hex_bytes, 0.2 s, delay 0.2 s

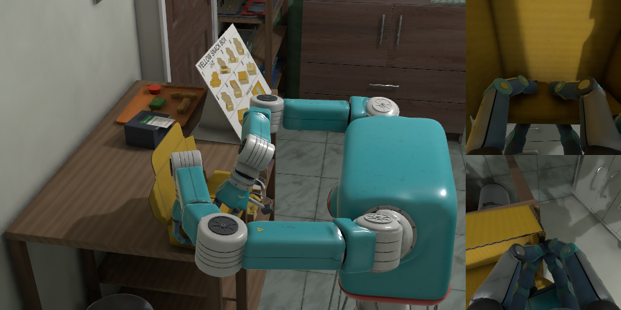R -58 877 1149, -46 87 -19, -76 -49 -42, 0, tips 0 -3 122, 8 0 124, 0 6 124, -8 0 124. L -120 923 1165, 0 100 0, 87 0 50, 14, tips 0 18 119, 19 0 120, 0 -10 120, -10 0 121. Base. Camera 953, -1 51 86, 100 2 0

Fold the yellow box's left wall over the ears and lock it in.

72B75F63880982B83EA188006B581A99580083380098582466280082A7D78347B7800800800DA380082C8028297F37FE7F37CF7FE7D87F3801800800800
